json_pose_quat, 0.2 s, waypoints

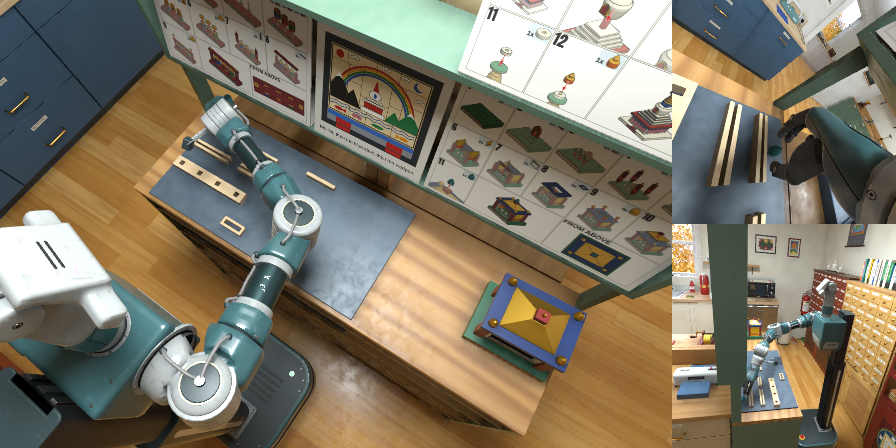R 570 319 67, 22 2 -98, 36 93 10, 38, tips 15 20 124, 24 73 126, 7 73 125, -10 40 66, -22 39 59. Base. Camera 183 -367 1027, 30 26 -92, 57 -82 -5
{"arm": {"position": [0.570, 0.319, 0.067], "rotation": [0.107, 0.189, 0.976, 0.032], "gripper": 0.038, "thumb": [0.015, 0.020, 0.124], "index": [0.024, 0.073, 0.126], "middle": [0.007, 0.073, 0.125], "ring": [-0.010, 0.040, 0.066], "little": [-0.022, 0.039, 0.059]}, "base": [0.000, 0.000, 0.000]}

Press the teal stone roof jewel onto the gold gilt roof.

{"arm": {"position": [0.582, 0.330, 0.061], "rotation": [0.111, 0.188, 0.975, 0.037], "little": [-0.021, 0.039, 0.059]}}
